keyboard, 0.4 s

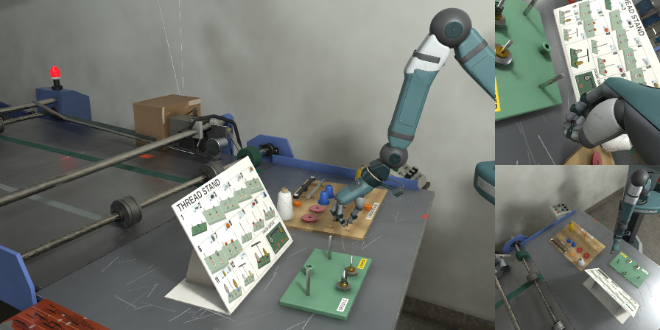R 276 651 1402, -4 96 26, -99 0 -15, 6, tips 16 35 124, 24 56 125, 7 57 125. Base. Camera 757, -1 32 95, 100 2 0

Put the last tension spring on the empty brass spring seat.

> a6 r10 s94 q12 x6
